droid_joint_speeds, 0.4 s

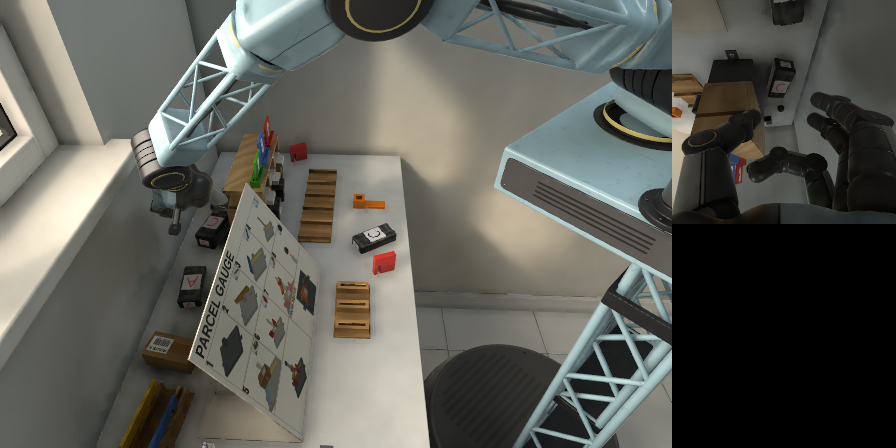R joints -66 68 -26 76 -19 38 26, 701 535 191, 49 -30 -82, 68 72 14, 62, tips 0 -43 176, 30 43 178, 0 43 178, -30 -25 119. Torso joints 730. Base. Camera -110 814 840, 57 -48 -67, -65 -76 0

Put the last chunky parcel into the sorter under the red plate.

[-0.01, 0.19, -0.06, -0.13, 0.01, 0.00, 0.14, 0.59, 0.000, 0.000, 0.000, 0.000, 0.000, 0.000, 0.000, 0.000, 0.000, 0.000, 0.000, 0.000, 0.000, 0.000, 0.000, 0.000]
